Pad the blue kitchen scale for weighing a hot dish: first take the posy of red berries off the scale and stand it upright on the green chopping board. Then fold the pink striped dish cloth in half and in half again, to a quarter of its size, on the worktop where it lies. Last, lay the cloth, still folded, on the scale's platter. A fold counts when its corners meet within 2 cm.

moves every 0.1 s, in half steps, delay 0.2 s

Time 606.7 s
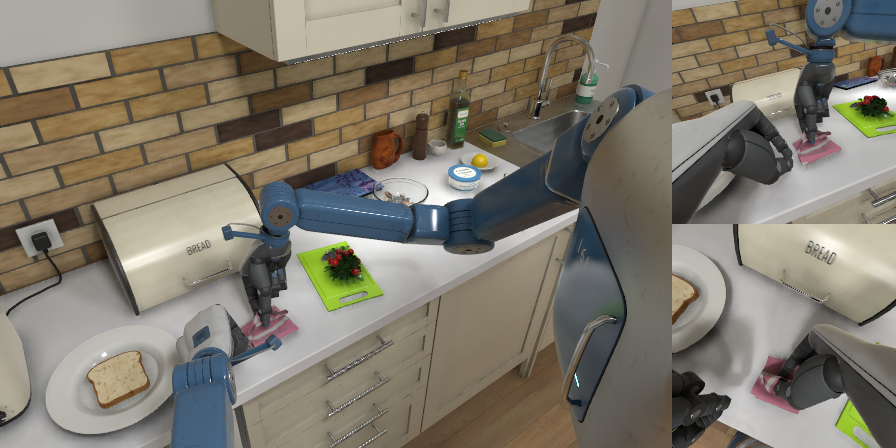C535 R456704447512582444452555569000t522556675i523576677m510564589r486561579l469560572e574663478 L450697422521585548554531422000t520442675i525425678m509438597r486441586l470443578e481632265

L536520535
L526520536
L507512535
L495508531
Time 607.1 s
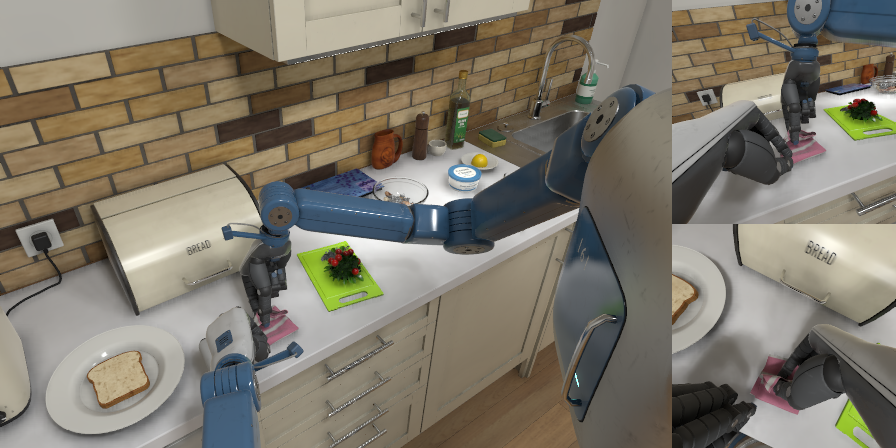C535 R455705448512582444452555569000t522556675i523576677m510564589r486561579l469560572e574663478 L457702429522582552554534423000t520442675i525425678m509438597r486441586l470443578e486642268

L489508522
L494510513
L499512502
L502514497t501495499i500503499
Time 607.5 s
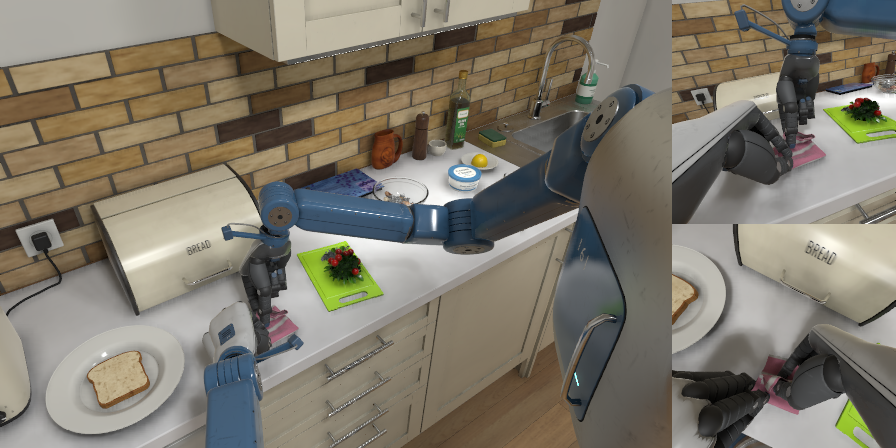C535 R455705448512582444452555569000t522556675i523576677m510564589r486561579l469560572e573663478 L456705435522582552554534423000t520442675i525425678m509438597r486441586l470443578e486642275

L506516495t503484496i502514495
L506514495t504473491i504526490m500500498r500500499l500499499
L506508495t505469488i505532486m500500496r500499497l500499497
Lt506470487m500500496r500499496
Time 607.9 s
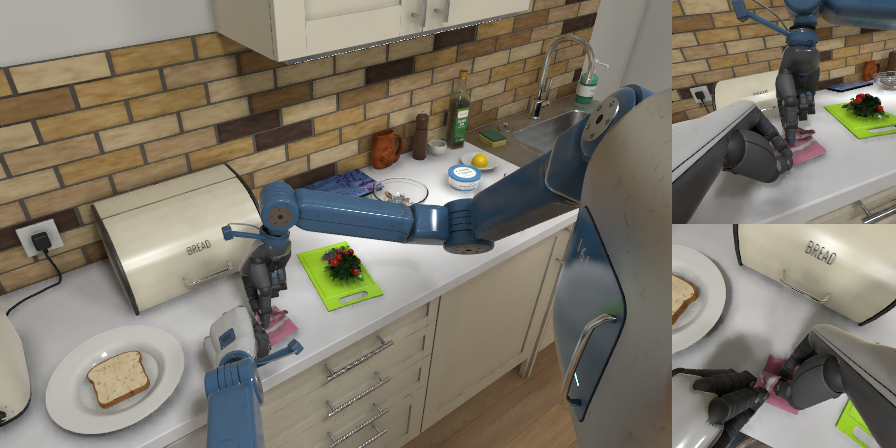C535 R456705447512582444452555569000t522556675i523576677m510564589r486561579l469560572e574663478 L456708435522582552554534423000t520440675i524425678m509438597r486441586l470443578e486643276

Lm500500496r500499496l501499497
Lt506470488i507533485m500499497r499499497l500499497
Lm500499497r499499497l500499498
Lm500499498l500499499
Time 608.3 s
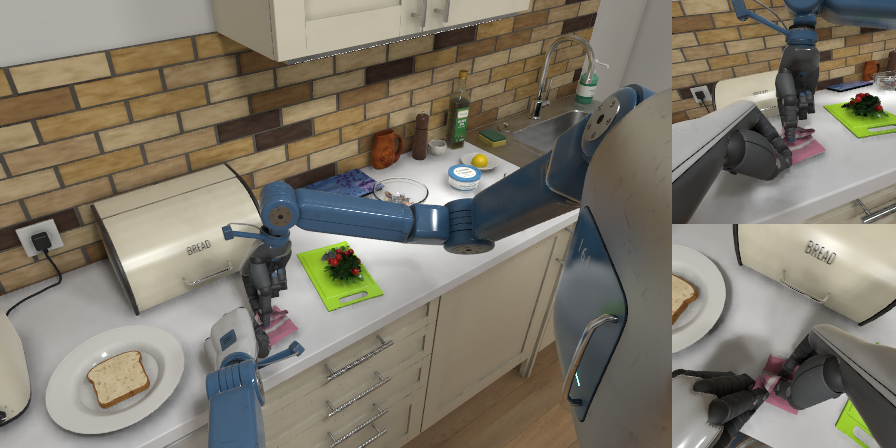C535 R456705448512582444452555569000t522556675i523576677m510564589r486561579l469560572e574663478 L457708435522582553554534423000t519438675i523425679m509438592r486440581l469442574e487643276

Lt506470487i507534485r500499499
Lm500499499
hold
hold
Lt506470487
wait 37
R498498503503500502500
R491498509507500505500
R489500512508500506500
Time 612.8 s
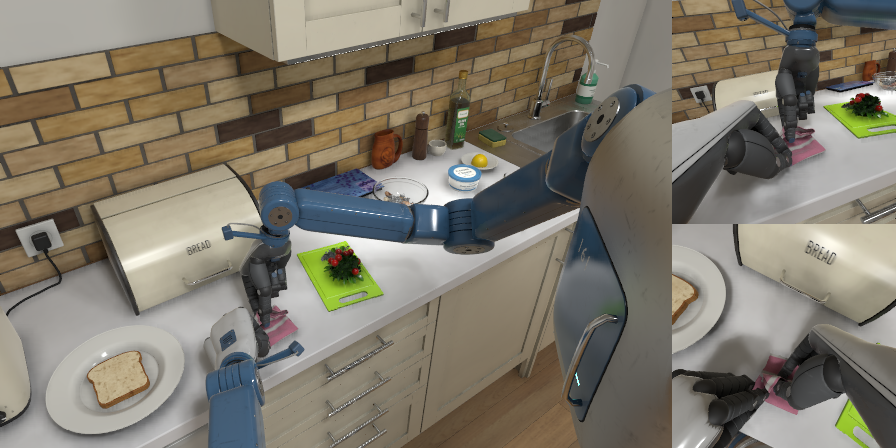C535 R456705448512582444452555569000t522556675i523576677m510564589r486561579l469560572e573663478 L457708435522582553554534423000t519437676i523424679m509436589r486439579l469441572e487643276

R490500510508500506500
R495500507
hold
hold
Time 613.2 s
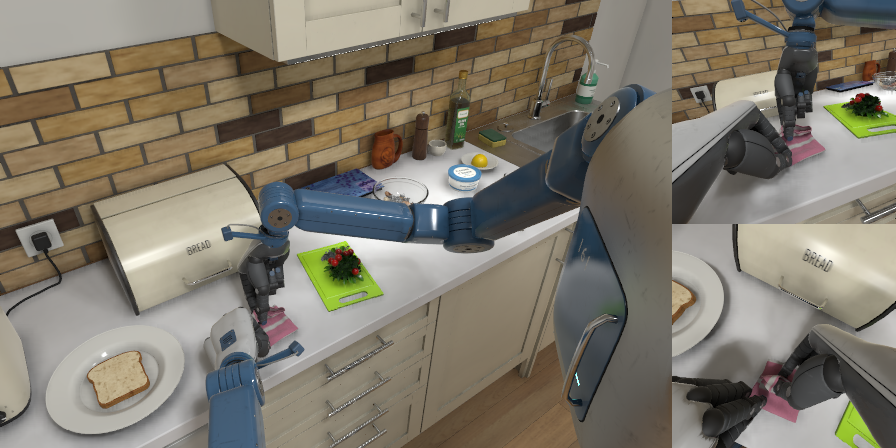C535 R453705450510585447450550571000t522556675i523576677m510564589r486561579l469560572e573663478 L456708435522582553554534423000t519437676i523424679m509436589r486439579l469441572e487643276

hold
hold
R500496500507500505500
R496496502511500508500t501508497i501493497m499500503r500499502l501499502
R496496502515500510500t500491500i499509500m499498510r500497509l501497507
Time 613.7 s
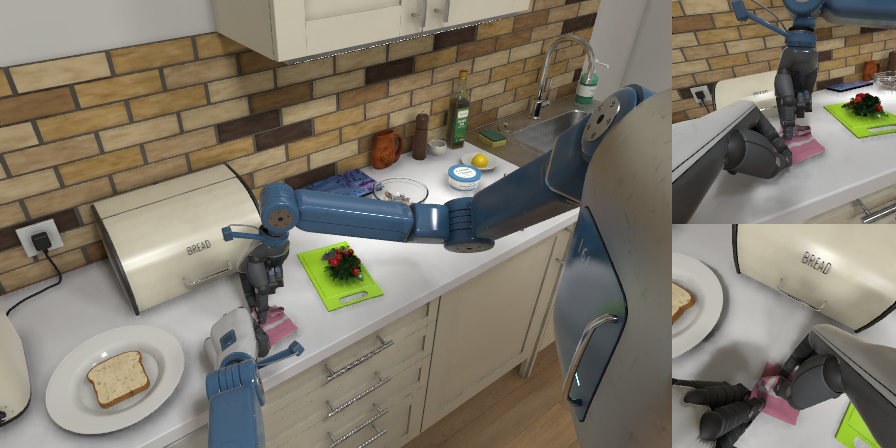C535 R453705451509585448450549571000t522556675i523576677m510564589r486561579l469560572e574663479 L457708435522582553554534423000t519437676i523424679m509436589r486439579l469441572e487643276

R495498504516500511500t500481501i498520501m499500510r500499509
R494498505516500511500t500479502i498521502m500499506r500499506
R491498506516500511500t500488501i499512501m500500503r500500503l500500502
R488498506518500513500m500500503r500500503l500500502
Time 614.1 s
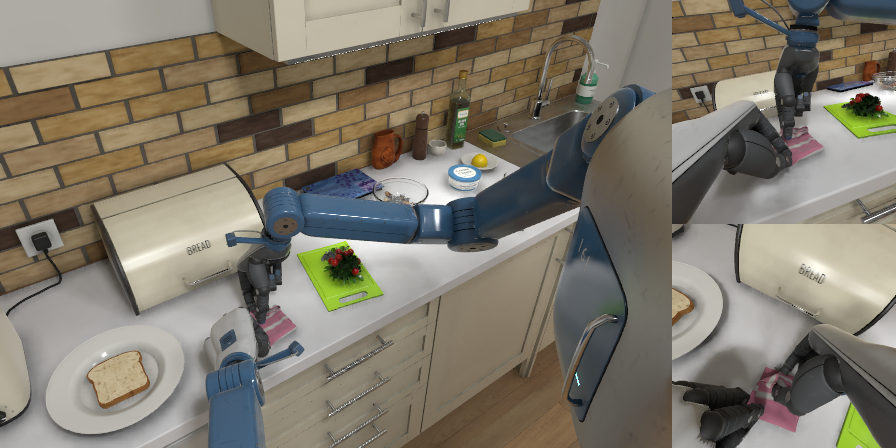C535 R451705452503591458446537576013t522542676i522591677m509563599r486559588l469557579e575663479 L457708435522582553554534423000t519437676i523424679m509436589r486439579l469441572e487643276

R487500508520502514500m500500503r500500503l500500502
R488500506520500514500m500500503r500500503l501500502
R488500506518500513500t500501500m500500503r500499502l501500502
R488500511516500511500
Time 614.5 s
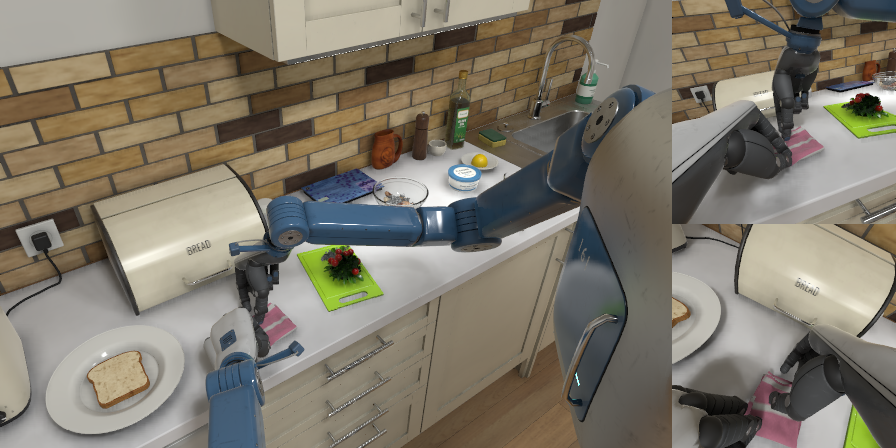C535 R448706455495595469444523580024t522535676i522598678m509562603r486558592l469557582e577663480 L456708435522582553554534423000t519437676i523424679m509436589r486439579l469441572e487643276

R486502512513500509500r500499501l500499502
R486502512512500511500
R484500513512500511500
R484498513513502509500l501500500
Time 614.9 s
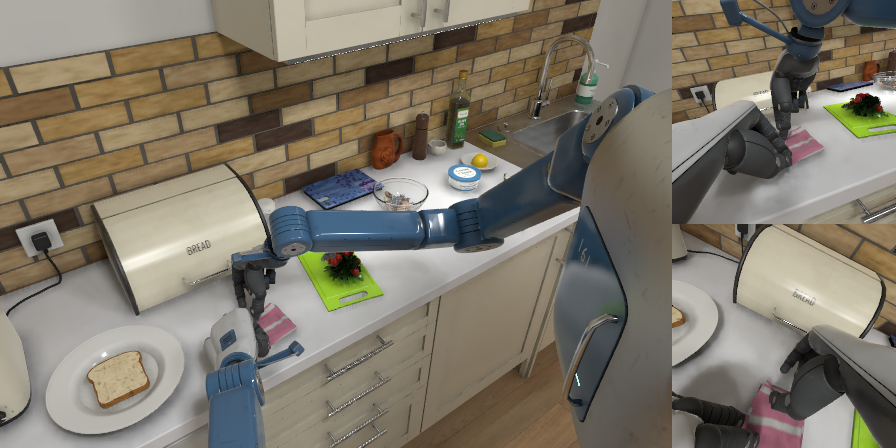C535 R445706458488597479442511581023t522536676i522598678m509562605r486557594l469556584e578664479 L456708435522582553554534423000t519437676i523424679m509436589r486439579l469441572e487643276

R485492514511502508500
R490474510508500506500e490490508
R496456509507500505500e489484512
R496448509505500503500e488486511
